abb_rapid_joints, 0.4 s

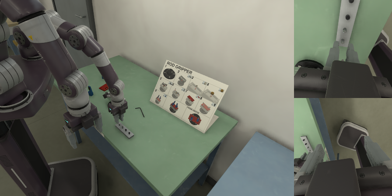R joints 31 13 21 124 0 23 26, 308 -339 1085, 0 0 -100, -84 -54 0, 94. L joints -32 63 31 59 0 28 -28, 442 -54 859, -1 1 -100, -87 -50 1, 20. Torso joints 855. Base. Camera 401 -806 1602, 20 76 -62, 97 -23 3
T_ROB_R: MoveAbsJ [31.2,12.7,21.0,123.7,0.0,22.7,26.0], vmax, fine, tool0;
T_ROB_R: g_MoveTo 94.0;
T_ROB_L: MoveAbsJ [-32.3,62.5,30.9,59.1,0.2,28.1,-28.1], vmax, fine, tool0;
T_ROB_L: g_MoveTo 20.1;
Set_torso [855.2];
Set_base [0.0,0.0,0.0];

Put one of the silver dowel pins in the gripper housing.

T_ROB_R: MoveAbsJ [31.2,12.7,21.0,123.6,0.0,22.8,26.0], vmax, fine, tool0;
T_ROB_L: MoveAbsJ [-32.2,63.1,31.0,58.7,0.5,27.4,-28.5], vmax, fine, tool0;
